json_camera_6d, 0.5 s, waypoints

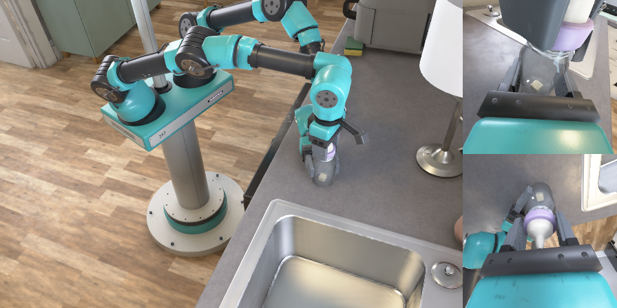R 246 -17 1129, 10 70 70, -59 61 -53, 52. L 254 40 1187, 9 77 -63, -99 13 1, 57. Camera 939, -10 -70 -70
{"right": {"position": [0.246, -0.017, 1.129], "rotation": [0.805, 0.362, -0.471, -0.586, 0.612, -0.531], "gripper": 0.052}, "left": {"position": [0.254, 0.040, 1.187], "rotation": [-0.087, -0.624, -0.776, -0.992, 0.128, 0.009], "gripper": 0.057}}

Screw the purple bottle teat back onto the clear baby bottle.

{"right": {"position": [0.248, -0.007, 1.138], "rotation": [0.690, 0.460, -0.558, -0.717, 0.541, -0.440], "gripper": 0.044}, "left": {"position": [0.254, 0.040, 1.187], "rotation": [-0.087, -0.624, -0.776, -0.992, 0.128, 0.009], "gripper": 0.049}}
